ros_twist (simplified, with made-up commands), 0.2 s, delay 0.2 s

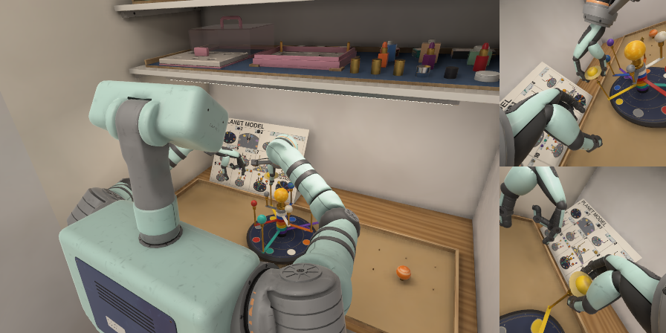R 582 120 186, 3 16 -99, 86 50 11, 27, tips 13 18 104, 20 61 105, 5 55 105. L 531 236 196, -9 -15 -98, -87 50 0, 32, tips 13 -9 105, 13 -69 105, 5 -36 63. Base. Camera -220 -345 737, 72 50 -48, 54 -84 -6

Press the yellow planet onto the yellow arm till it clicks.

right_twist: {linear: {x: 0.002, y: 0.007, z: -0.010}, angular: {x: 0.04, y: 0.12, z: 0.02}}
right_gripper: {position: 0.013}
right_thumb: {thumb_x: 0.000, thumb_y: 0.000, thumb_z: 0.000}
right_index: {index_x: 0.000, index_y: 0.000, index_z: 0.000}
right_middle: {middle_x: 0.000, middle_y: 0.000, middle_z: 0.000}
left_twist: {linear: {x: 0.000, y: 0.000, z: 0.000}, angular: {x: 0.00, y: 0.00, z: 0.00}}
left_gripper: {position: 0.032}
left_thumb: {thumb_x: 0.000, thumb_y: 0.000, thumb_z: 0.000}
left_index: {index_x: 0.000, index_y: 0.000, index_z: 0.000}
left_middle: {middle_x: 0.000, middle_y: 0.000, middle_z: 0.000}
cmd_vel: {linear: {x: 0.000, y: 0.000}, angular: {z: 0.00}}
